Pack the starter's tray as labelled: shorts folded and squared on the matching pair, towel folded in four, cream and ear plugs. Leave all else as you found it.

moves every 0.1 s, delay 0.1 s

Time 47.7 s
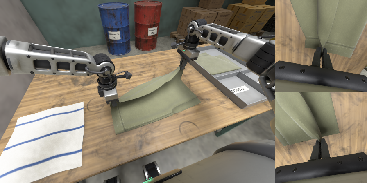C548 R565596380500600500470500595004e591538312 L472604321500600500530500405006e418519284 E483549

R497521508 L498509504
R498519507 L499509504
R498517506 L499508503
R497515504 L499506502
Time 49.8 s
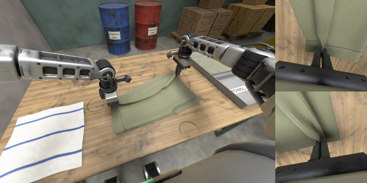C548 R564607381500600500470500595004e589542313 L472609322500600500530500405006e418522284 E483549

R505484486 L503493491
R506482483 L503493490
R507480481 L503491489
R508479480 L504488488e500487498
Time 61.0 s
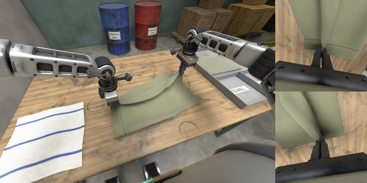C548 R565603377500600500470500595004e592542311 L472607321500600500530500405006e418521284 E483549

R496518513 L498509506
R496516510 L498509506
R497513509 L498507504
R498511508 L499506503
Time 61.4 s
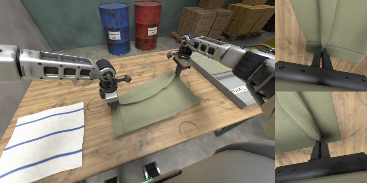C548 R563610382500600500470500595004e585545314 L471611323500600500530500405006e419524285 E483549

R499506504
L500501501
hold
hold
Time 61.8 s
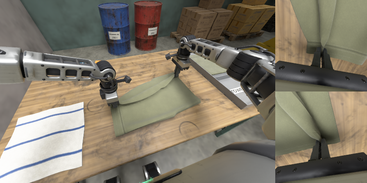C548 R563611383500600500470500595004e584545315 L471612324500600500530500405006e419524285 E483549

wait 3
R500501501500500500514 L500500500500500500507
R499501502500500500521 L500501501500500500519
R499501503 L499501502
R499500503501500501512 L499501503500500500512
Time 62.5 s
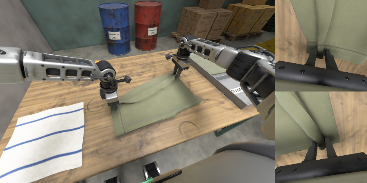C548 R563612384500600500470500595025e583545315 L471612324500600500530500405025e419525285 E483549

R499499504503500501500 L498501504
R498499506504500501512 L498501504500500500511
R498499508505500502500 L498501507
R497499510505500502511 L498501509500500500512
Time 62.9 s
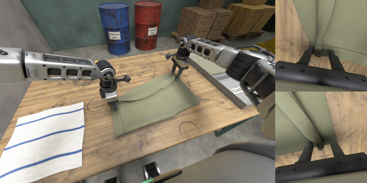C548 R562611386499600504470495595049e583545315 L470612326500600500530500405048e420526285 E483549

R496499511505500502500 L497501509
R494498512506500502500 L496500510
R495498512505500502500 L496500512
R496499511504500502500 L496500512
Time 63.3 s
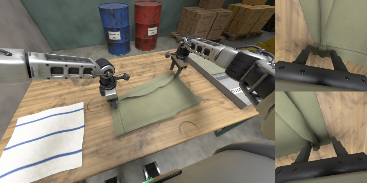C548 R561611391496599513470487595060e582546315 L469612330500600500530500405060e421527286 E483549

R496500511504500501500 L496500513
R496500511504500501500 L496500513
R495499512505500501500 L496499513
R495499512504500501500 L496499513
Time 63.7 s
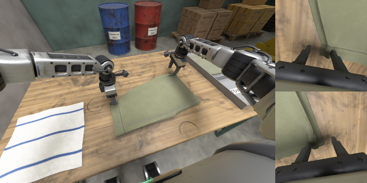C548 R559610396493598518471480594060e580546316 L467612336500600500530500405060e423529287 E483549

R495499513504500502500 L496499513
R495499512504500502500 L496499512
R497499508 L498500508
R498500503501500500500
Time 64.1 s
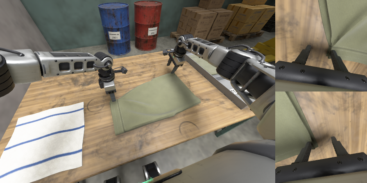C548 R557610401491597524471474592060e576546318 L465612341500600500530500405060e425531287 E483549

L500500500
hold
hold
hold
R500495497499502500500 L501493499500497500500
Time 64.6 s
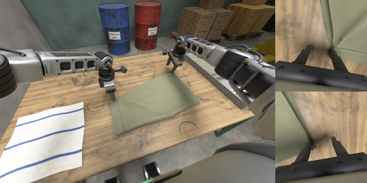C548 R556610401491597524471474592060e576546318 L466612341500600500530500405060e425530287 E483549

R500489494497504500500 L502486497500493500500
R500485492496506500500 L503483495500491500500
R498485491496507500500 L504483495500490500500
R497486490496507500500 L505485495500489500500
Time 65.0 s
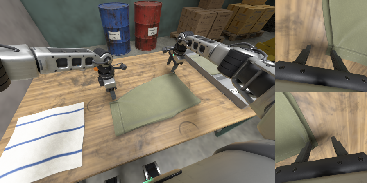C548 R556605398493598521478478595060e579544317 L466606340500600500540500408060e424526287 E483549

R495488489495507500500 L505488496500489500504
R493492490495508500500 L507494495500488500500
R491496491495509500505 L509497494500487500500
R489499490496510500500 L510499492500486500500
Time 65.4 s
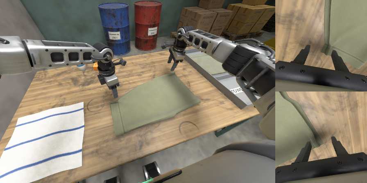C548 R554601394495599515489485598060e579542318 L469602338500600500555500417064e424523287 E483549

R486500488497511500500 L511499492500485500500
R483501486497512500500 L513499490500485500500e507492501
R480501486497512500500e499498501 L515499489500484500505
R477501485497512500500 L516500489499483500500
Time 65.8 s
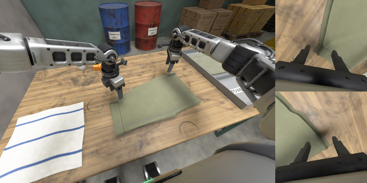C548 R547600388497599511506489599065e579541318 L474601334500600500573500431068e426519287 E483549

R474500485497513500505 L517499489500483500500
R473502484496513500500 L517500488500483500500
R472500484496513500500 L518499489500483500500
R470499485496513500500 L518499489500483500500
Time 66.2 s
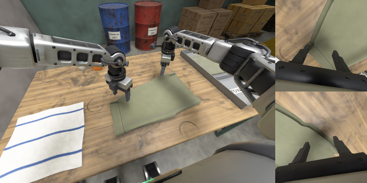C548 R536601382499600506525494597070e576542319 L482601329500600500588500453069e430517288 E483549

R468499486497513500500 L518498489500482500504
R468499487497513500500 L518499489500482500500
R470499488497513500500 L518500490500483500500
R471500489498513500500 L518500492500483500497
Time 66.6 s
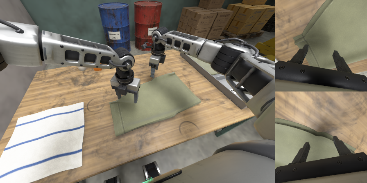C548 R522601376500600501544499590070e568543321 L490601324500600500597500478073e436515288 E483549

R473501488499513500500 L518500494500483500500
R474502488500513500500 L518501495500483500500
R475502489500513500500 L517503494500484499500
R475502490500512500500 L516503494500484499500
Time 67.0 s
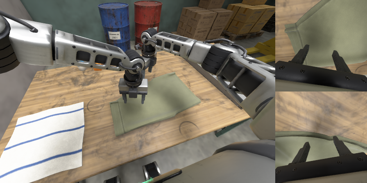C548 R510601371500600500561500579070e562544321 L498601321499600500600501503070e442515289 E483549

R476502491500511500500 L515503494500485500500
R477502491500511500500 L515503494500486500500
R478502492500511500500 L515503495500487500500
R477502492500510501500 L514502496500487500500e510506501
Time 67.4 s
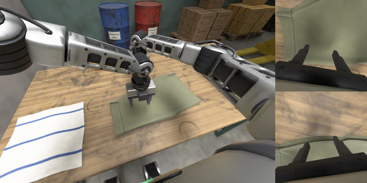C548 R500602366501600500574499567070e555545322 L504602319500600500597500526070e447515289 E483549

R478503492500509501500 L513502496500488500500e506510501
R481502493500508500500 L512502496500489500500
R484501494500507500500 L512502496500490500500e507508501
R486501494500507500500 L511501497500491500500
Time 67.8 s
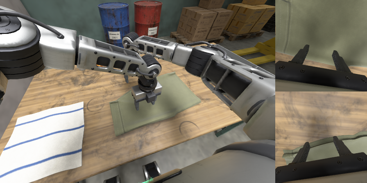C548 R491602363500600500582500557070e549545322 L510603317500600500591500543070e451519290 E483549

R489503495500506500500 L509502498500493500500e505509501
R493502497500504500500 L506502499500496500500
L502500500
hold
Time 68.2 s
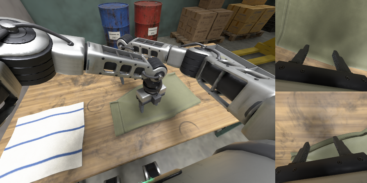C548 R487604361500600500587500550070e547546321 L513604316500600500586500550070e452522290 E483549

R500500500
B499500499
B499500489
B500500472
R502500501 L501500500 B500500456
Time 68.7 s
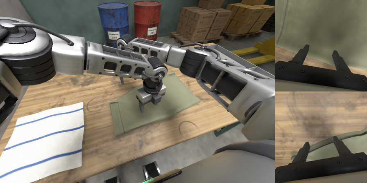C548 R487604361500600500586500550070e549546321 L513604316500600500586500550070e453521291 E483549

B500500448
L501500499 B500500450
B500500461
B500500480
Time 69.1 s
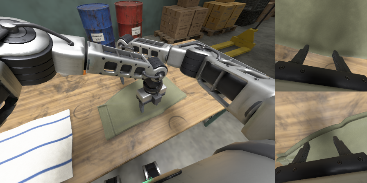C548 R487604362500600500586500550070e548546321 L513604316500600500586500550070e453521290 E483549

R499500499
R498500499 L498500501
hold
L500500500
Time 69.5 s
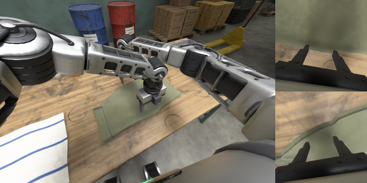C548 R487604361500600500586500550070e547546321 L513604316500600500586500550070e452521290 E483549

hold
hold
R500503500 L500503500
R500505499 L500506500
R500508498 L499508500
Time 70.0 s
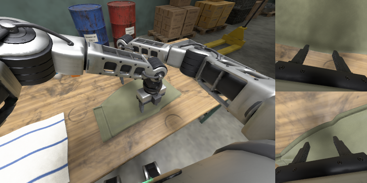C548 R487605361500600500586500550070e547547321 L513605316500600500586500550070e452522290 E483549

R500508499 L499509501
R501510499 L500510501
R502512498 L501511500e501512501
R502513497 L501511500
